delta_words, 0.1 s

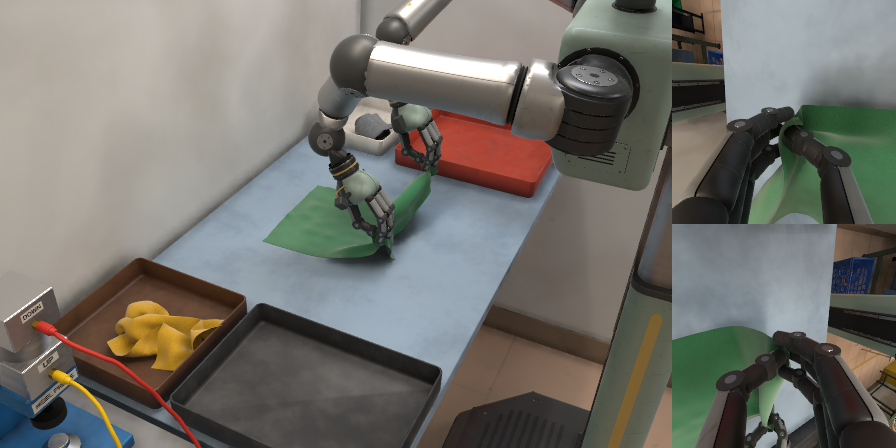R 211 784 1404, 42 88 -23, 78 -48 -41, 0, tips 0 -6 143, 23 -3 144, 0 10 149, -23 -2 144. L 97 853 1218, 50 83 -27, -76 56 32, 0, tips 0 9 145, 23 2 145, 0 -8 149, -23 2 144. Base. Camera 933, 0 56 83, 100 0 0

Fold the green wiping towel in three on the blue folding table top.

R right 3 down 4 near 2 tipaway 0t500506497i500501500m500489495r500500500 L right 3 down 2 near 1 tipright 1 open 1t500487494i500502499m500514494r500502500 B500500500
